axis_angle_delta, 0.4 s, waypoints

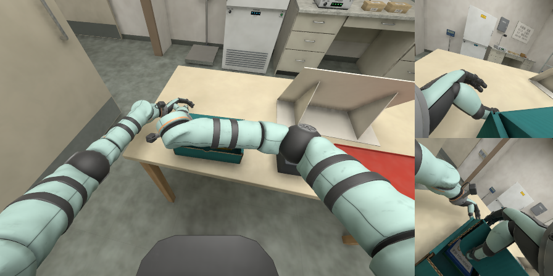R 525 83 910, 28 -1 -96, 96 0 28, 67, tips 13 1 105, 18 81 105, 3 81 105. L 681 76 832, -8 -90 -44, -100 8 0, 50, tips 13 -8 104, 18 -70 106, 3 -70 105. Base. Head 0 45. Camera 154 1 1333, 59 0 -81, 0 -100 0

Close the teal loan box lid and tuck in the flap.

right position: -0.9 0.1 -1.4; rotation: 0.08 -0.99 0.10 4.6; gripper: 6.5; thumb: 0.0 0.3 0.0; index: 0.0 0.0 0.0; middle: 0.0 -0.1 0.0
left position: 0.0 0.0 0.0; rotation: -0.04 -0.18 0.98 0.2; gripper: 5.2; thumb: 0.0 0.3 0.0; index: 0.0 0.0 0.0; middle: 0.0 0.0 0.0
base: 0.0 0.0 0.0
